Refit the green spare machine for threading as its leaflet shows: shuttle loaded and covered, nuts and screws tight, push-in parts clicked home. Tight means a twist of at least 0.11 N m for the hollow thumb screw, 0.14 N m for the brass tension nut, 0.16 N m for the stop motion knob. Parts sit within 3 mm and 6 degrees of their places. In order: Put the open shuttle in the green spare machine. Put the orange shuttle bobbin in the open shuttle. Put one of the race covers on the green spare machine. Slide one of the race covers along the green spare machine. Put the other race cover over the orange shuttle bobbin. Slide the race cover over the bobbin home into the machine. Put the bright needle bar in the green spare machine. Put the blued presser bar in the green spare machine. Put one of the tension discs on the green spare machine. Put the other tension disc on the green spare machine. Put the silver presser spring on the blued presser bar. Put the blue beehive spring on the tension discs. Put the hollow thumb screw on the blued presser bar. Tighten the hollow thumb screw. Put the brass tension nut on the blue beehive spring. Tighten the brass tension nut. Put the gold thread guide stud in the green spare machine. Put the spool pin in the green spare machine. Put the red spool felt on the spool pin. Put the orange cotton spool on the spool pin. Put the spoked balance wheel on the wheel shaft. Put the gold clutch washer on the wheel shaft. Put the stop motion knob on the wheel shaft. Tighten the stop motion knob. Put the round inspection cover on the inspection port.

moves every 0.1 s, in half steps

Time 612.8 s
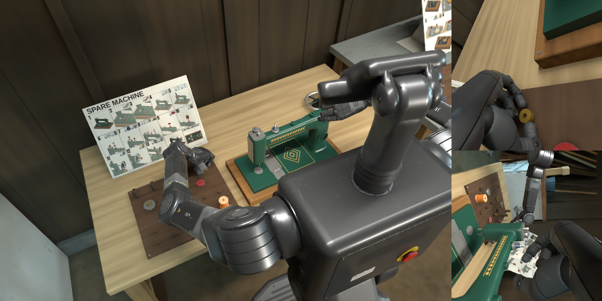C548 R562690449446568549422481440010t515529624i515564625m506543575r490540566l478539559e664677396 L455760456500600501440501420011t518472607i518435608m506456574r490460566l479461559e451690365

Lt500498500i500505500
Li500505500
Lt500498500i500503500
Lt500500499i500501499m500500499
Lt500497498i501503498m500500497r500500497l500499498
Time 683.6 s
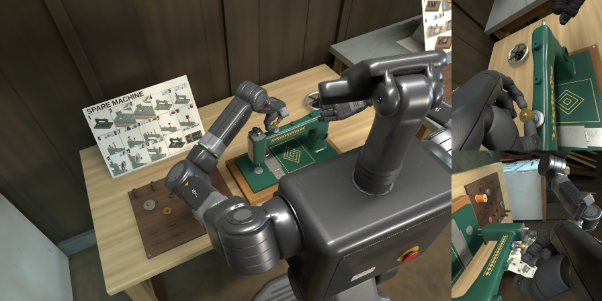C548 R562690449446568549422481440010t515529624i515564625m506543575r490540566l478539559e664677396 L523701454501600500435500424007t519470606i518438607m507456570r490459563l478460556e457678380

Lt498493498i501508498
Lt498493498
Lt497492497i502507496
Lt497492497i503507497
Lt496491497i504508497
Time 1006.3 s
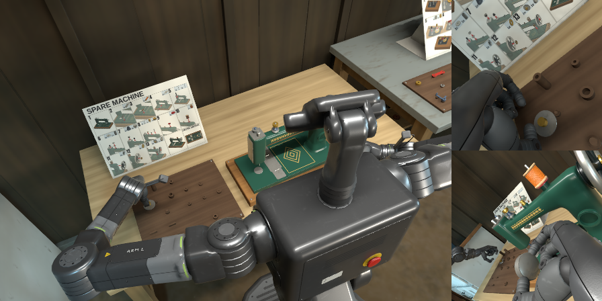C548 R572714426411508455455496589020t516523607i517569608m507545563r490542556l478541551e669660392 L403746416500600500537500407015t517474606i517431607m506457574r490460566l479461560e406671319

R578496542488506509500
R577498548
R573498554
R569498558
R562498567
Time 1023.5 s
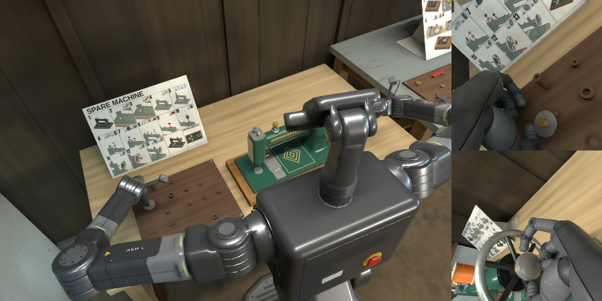C548 R582713479409500458461531586015t501526607i532567608m506545570r490541562l479540556e659672413 L403746416500600500537500407015t517474606i517431607m506457574r490460566l479461560e406671319

Rt506507499
Rt506506499i496494498
Rt507505499i496495498
Rt508505498i495495497
Rt509504498i494495497
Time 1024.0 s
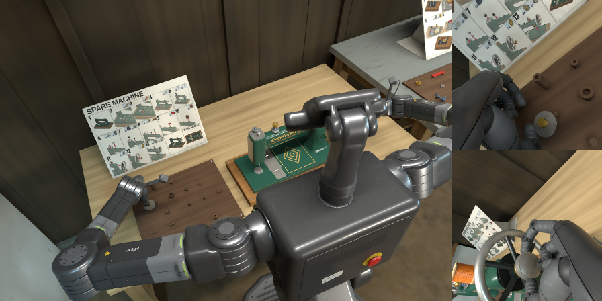C548 R582713479409500458461531586014t504527607i529566608m506545570r490541562l479540556e659672413 L403746416500600500537500407015t517474606i517431607m506457574r490460566l479461560e406671319

Rt510504497i493495497
Rt510504497i493494497
Rt509504497i493493497
Rt508505497i495492497
Rt503498499i496499499
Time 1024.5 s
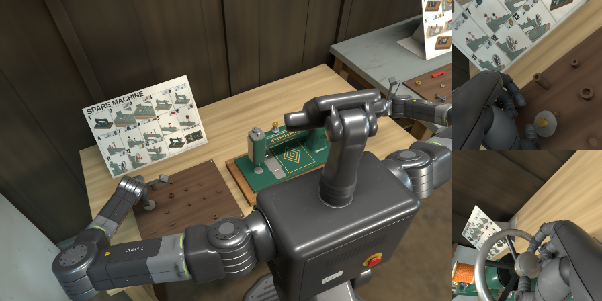C548 R582713479409500459461531586019t514525607i519571608m506545570r490541562l479540556e659672413 L403746416500600500537500407015t517474606i517431607m506457574r490460566l479461560e406671319

Rt502497499i499501499
Rt500496500i500504500
Rt498497500i503503500
Rt492499500i507501500
Rt487502500i512497500
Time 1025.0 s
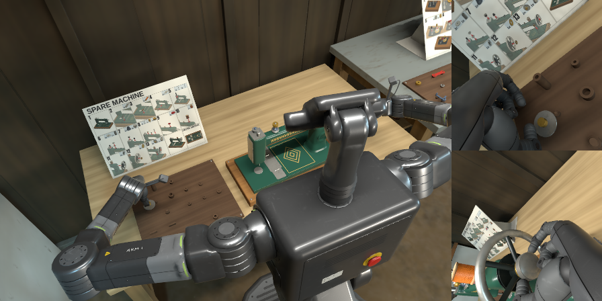C548 R582713479409500459461531586025t514520607i520574608m506545570r490541562l479540556e659672413 L403746416500600500537500407015t517474606i517431607m506457574r490460566l479461560e406671319

Rt486504500i513495500
Rt491505500i509494500
Rt498507499i502493499
Rt504509499i497491498
Rt506509499i495491498
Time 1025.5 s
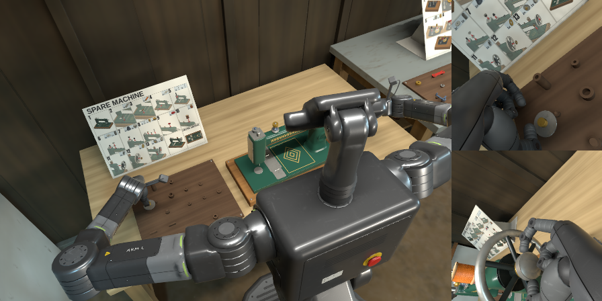C548 R582713479409500458461531586015t501526607i532566607m506545570r490541562l479540556e659672413 L403746416500600500537500407015t517474606i517431607m506457574r490460566l479461560e406671319

Rt506506499i495494498
Rt506505499i495495498
Rt507505498i494495497
Rt508505498i494496497
Rt509504497i493495497
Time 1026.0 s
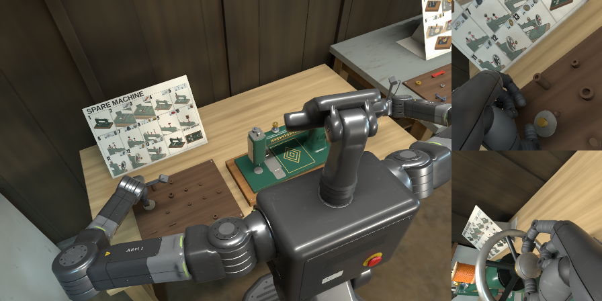C548 R582713479409500458461531586015t506527608i527568608m506545570r490541562l479540556e659672413 L404746416500600500537500407015t517474606i517431607m506457574r490460566l479461560e406671319

Rt509504497i493494497
Rt509504497i494493497
Rt508505497i495492497
hold
Rt502498499i498500499
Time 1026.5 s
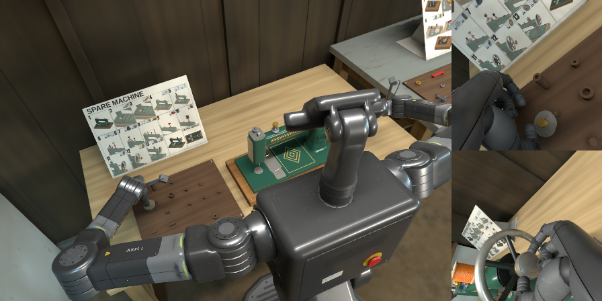C548 R582713479409500459461531586019t516524607i518571608m506545570r490541562l479540556e659672413 L403746416500600500537500407015t517474606i517431607m506457574r490460566l479461560e406671319

Rt500497500i499503500
Rt499497500i500504500
Rt495498500i505502500
Rt490500500i511499500
Rt486503500i514496500
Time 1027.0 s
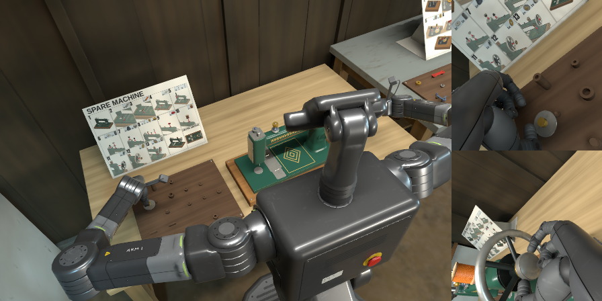C548 R582713479409500459461531586024t511520607i522574608m506545570r490541562l479540556e659672413 L403746416500600500537500407015t517474606i517431607m506457574r490460566l479461560e406671319

Rt488505500i511494500
Rt494506499i504494499
Rt501508499i498492499
Rt505509499i495491498
Rt507507499
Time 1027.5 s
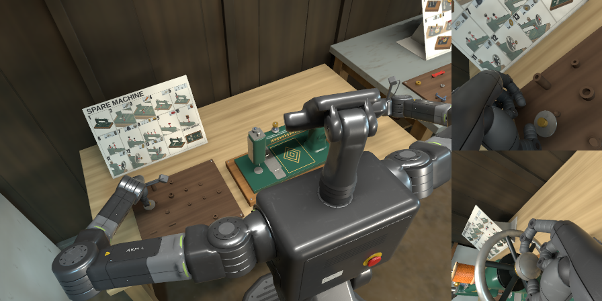C548 R582713479409500458461531586013t502527607i531565608m506545570r490541562l479540556e659672413 L403746416500600500537500407015t517474606i517431607m506457574r490460566l479461560e406671319

Rt507505499i496495498
Rt507505498i495495497
Rt508504498i494496497
Rt509504498i494496497
Rt510504497i494495497
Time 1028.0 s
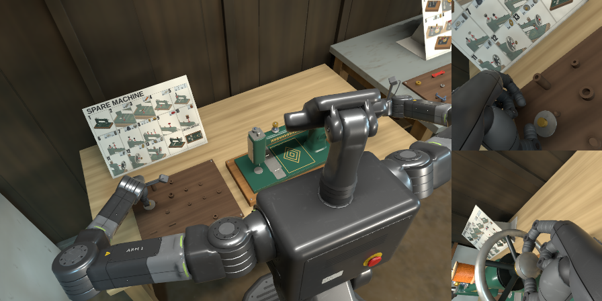C548 R582713479409500458461531586015t507527608i526569608m506545570r490541562l479540556e659672413 L404746416500600500537500407015t517474606i517431607m506457574r490460566l479461560e406671319

Rt509504497i493494497
Rt509504497i494493497
Ri496492497
Rt503498499i498499499
Rt501497500i499502500
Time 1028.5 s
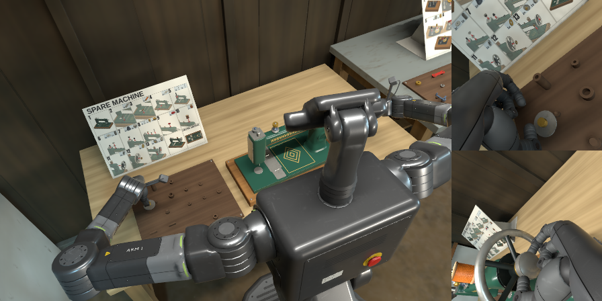C548 R582713479409500459461531586019t516524607i518570608m506545570r490541562l479540556e659672413 L403746416500600500537500407015t517474606i517431607m506457574r490460566l479461560e406671319

Rt501496500i500504500
Rt498497500i503503500
Rt491499500i508500500
Rt486502500i512497500
Rt486504500i513495500
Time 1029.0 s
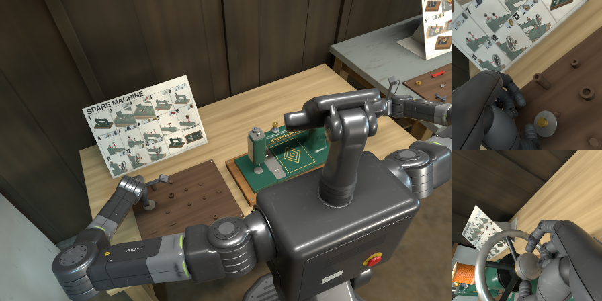C548 R582713479409500458461531586024t508520607i525573608m506545570r490541562l479540556e659672413 L403746416500600500537500407015t517474606i517431607m506457574r490460566l479461560e406671319

Rt492505499i507494499
Rt499507499i501493499
Rt505509499i496491498
Rt506509499i496492498
Rt506506499i496494498
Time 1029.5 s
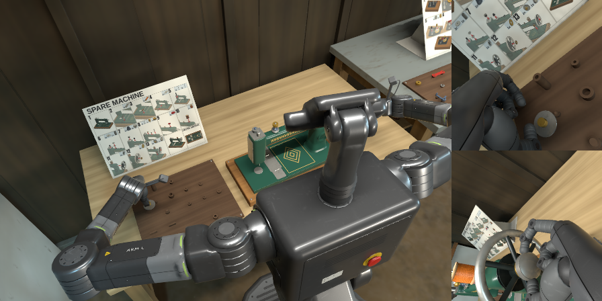C548 R582713479409500458461531586013t502527607i531565607m506545570r490541562l479540556e659672413 L403746416500600500537500407015t517474606i517431607m506457574r490460566l479461560e406671319

Rt506505499i495495498
Rt507504499i494496498
Rt509504498i494496497
Rt510504497i494495497
Rt510504497i493494497
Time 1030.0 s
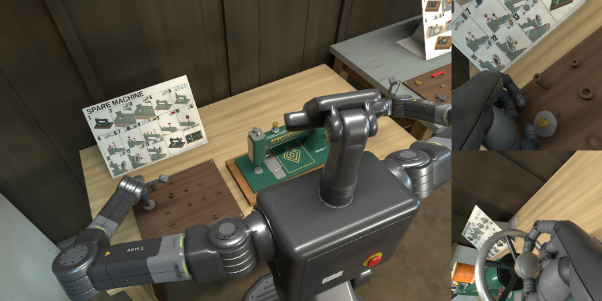C548 R582713479409500458461531586016t508526608i526569608m506545570r490541562l479540556e659672413 L404746416500600500537500407015t517474606i517431607m506457574r490460566l479461560e406671319

Rt509504497i493493497
Rt508504497
hold
R498498500t502497499i499501499
Rt500496500i499504500
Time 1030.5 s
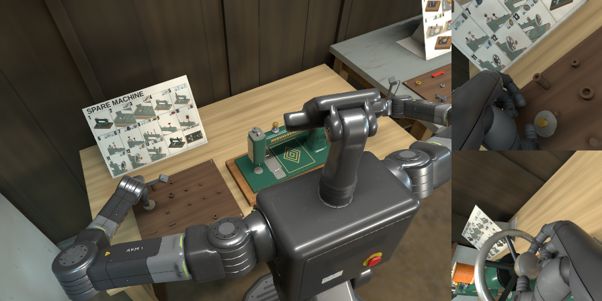C548 R582713479409500459461531586020t516523607i518571608m506545570r490541562l479540556e659672413 L403746416500600500537500407015t517474606i517431607m506457574r490460566l479461560e406671319

Rt499496500i501504500
Rt494499500i506502500
Rt488501500i511498500
Rt485503500i513495500
Rt489504500i510494500
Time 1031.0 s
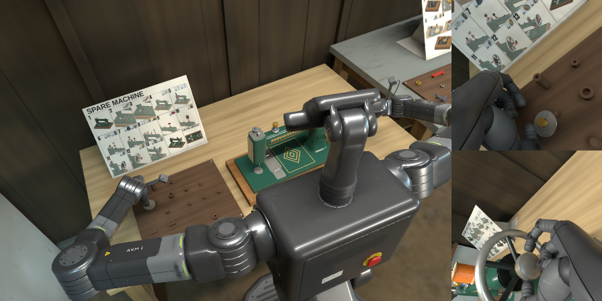C548 R582713479409500458461531586022t505521607i528572608m506545570r490541562l479540556e659672413 L403746416500600500537500407015t517474606i517431607m506457574r490460566l479461560e406671319

Rt496506499i503493499
Rt503509499i498492498
Rt506510499i495491498
Rt507507499i496494498
Rt507505499i496495498
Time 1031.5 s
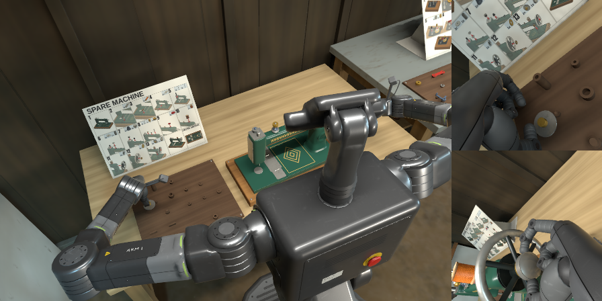C548 R582713479409500458461531586013t502527607i531565608m506545570r490541562l479540556e659672413 L403746416500600500537500407015t517474606i517431607m506457574r490460566l479461560e406671319

Rt507505499i495495498
Rt508504498i494495497
Rt509504498i493495498
Rt510504497i493495497
Rt510504497i493494497
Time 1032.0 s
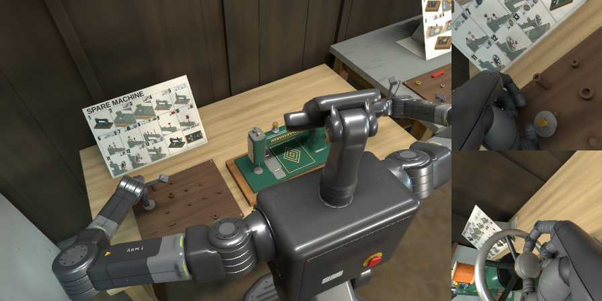C548 R582713479409500459461531586017t509526608i524570608m506545570r490541562l479540556e659672413 L404746416500600500537500407015t517474606i517431607m506457574r490460566l479461560e406671319

Rt509505497i494493497
Rt507505497
Rt502498499i497499499
Rt501497499i499503499
Rt500497500
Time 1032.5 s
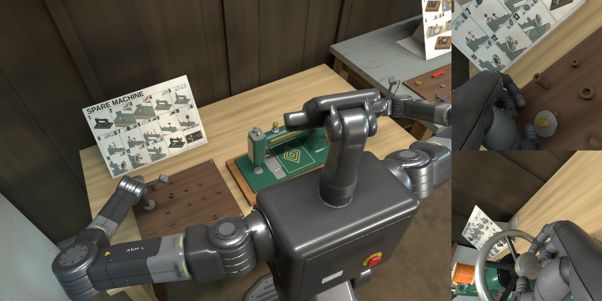C548 R582713479409500459461531586022t516522607i517572608m506545570r490541562l479540556e659672413 L403746416500600500537500407015t517474606i517431607m506457574r490460566l479461560e406671319

Rt496498500i504502500
Rt490500500i510499500
Rt486502500i514496501
Rt487504500i512495500
Rt494505500i506494500
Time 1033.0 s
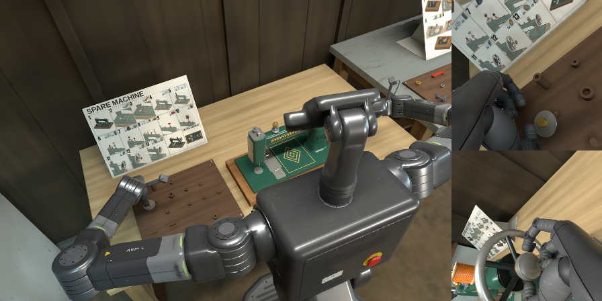C548 R582713479409500458461531586021t503522607i531571608m506545570r490541562l479540556e659672413 L403746416500600500537500407015t517474606i517431607m506457574r490460566l479461560e406671319

Rt500508499i499493498
Rt505509499i496491498
Rt506507499i495493498
hold
Rt507505498i495495498
